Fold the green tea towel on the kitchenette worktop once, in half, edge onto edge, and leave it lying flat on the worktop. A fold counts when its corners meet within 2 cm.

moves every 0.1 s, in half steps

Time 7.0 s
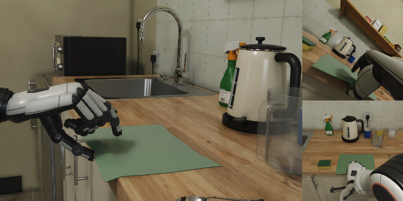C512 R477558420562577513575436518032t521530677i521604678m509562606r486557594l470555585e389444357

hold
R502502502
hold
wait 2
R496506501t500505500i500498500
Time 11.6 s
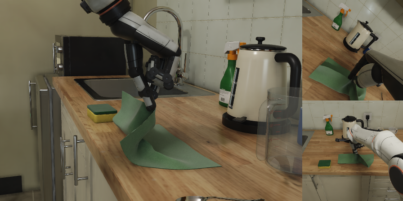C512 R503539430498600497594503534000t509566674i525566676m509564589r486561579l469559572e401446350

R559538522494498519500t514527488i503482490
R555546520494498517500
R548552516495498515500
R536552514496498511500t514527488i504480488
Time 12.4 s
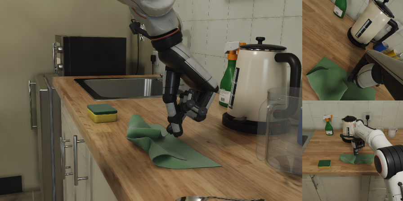C512 R518556435477597490590525535000t510570672i526558673m509563595r486559586l469557578e422463362

R501504504t513512496i501494497m500499503r500500501l501500501
Rt514517494i502490495m500501498r500501497l500501498
Rt514522491i503486492m500501496r500501496l501501497
Rt513518492i502490494m500500496r500501496l501501497
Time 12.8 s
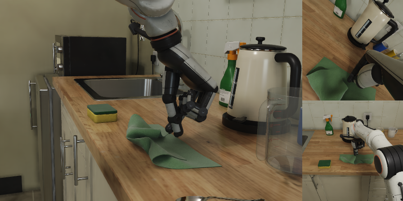C512 R518556435477597490590525535000t511572671i527555671m509564596r486559586l469557578e422462362

Rt513515494i501492496m500500496r500501497l501501497
Rt514521491i503487493r499501497
R502496500t514522490i503486492l500501498
R501472496500506500500t511502499i499506501m500499501r500499502l501500502
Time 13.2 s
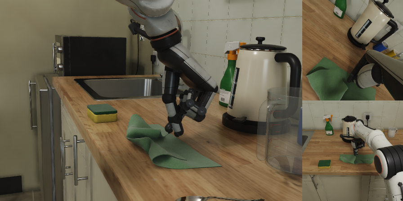C512 R518556435477597490590525535000t511572671i527554671m509564594r486560582l470558575e422462362

R497448485500512500500t506472506i495542509m500500503l500499502
R485446466500520500500t502444506i494564508m500499507r500498509l501498508
R473462445500526502500t507444507l500499504
R458482428498526502500t509460502m500500505r500499506
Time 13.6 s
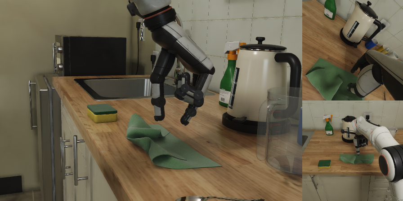C512 R515545427477597494594524522038t514527677i522610679m509563600r486557590l470556581e415455357

R450500418498526502500i500510499m500499506r500500503l500500502
R449522420498524502500i500504499r500500503l501499504
R461540433498522502500
R479550465
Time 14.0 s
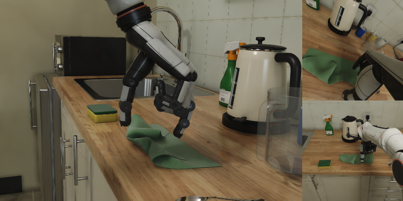C512 R505548410476597499597524504057t521512677i521620678m509562606r486557594l470556584e404446347

R493554492
R501544504
R505528503498500502500
R519510498
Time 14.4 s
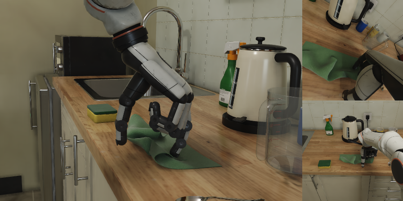C512 R504556409475597499597525503057t521512677i521620678m509562606r486557594l470556585e406447348

R532502494
R539502492
R537502489
R537504489
